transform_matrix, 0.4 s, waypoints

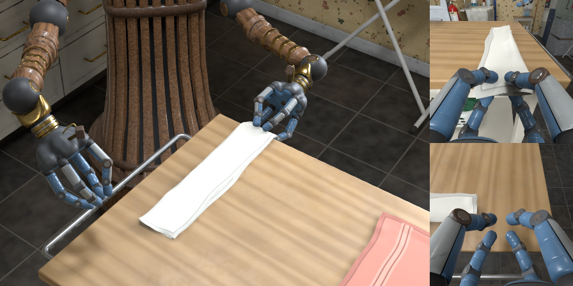R 1005 -238 989, 51 51 -69, 16 -85 -51, 30, tips 0 -25 179, 25 0 179, 0 25 179, -25 0 179. L 671 231 860, 70 -70 -18, -41 -59 70, 35, tips 0 21 179, 22 0 179, 0 -34 179, -33 0 179. Camera 2173 -187 2167, -74 14 -66, 16 99 2
right matrix: 0.848 0.159 0.506 1.005 -0.146 -0.847 0.511 -0.238 0.510 -0.507 -0.694 0.989; gripper: 0.030; thumb: 0.000 -0.025 0.179; index: 0.025 0.000 0.179; middle: 0.000 0.025 0.179; ring: -0.025 0.000 0.179
left matrix: 0.589 -0.412 0.696 0.671 0.411 -0.588 -0.696 0.231 0.696 0.696 -0.177 0.860; gripper: 0.035; thumb: 0.000 0.021 0.179; index: 0.022 0.000 0.179; middle: 0.000 -0.034 0.179; ring: -0.033 0.000 0.179

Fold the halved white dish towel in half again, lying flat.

right thumb: 0.000 -0.025 0.178; index: 0.024 0.000 0.179; ring: -0.026 0.000 0.178
left matrix: 0.589 -0.412 0.696 0.670 0.412 -0.588 -0.696 0.233 0.696 0.696 -0.177 0.863; gripper: 0.028; thumb: 0.000 0.013 0.179; index: 0.013 0.000 0.179; middle: 0.000 -0.033 0.178; ring: -0.033 0.000 0.178
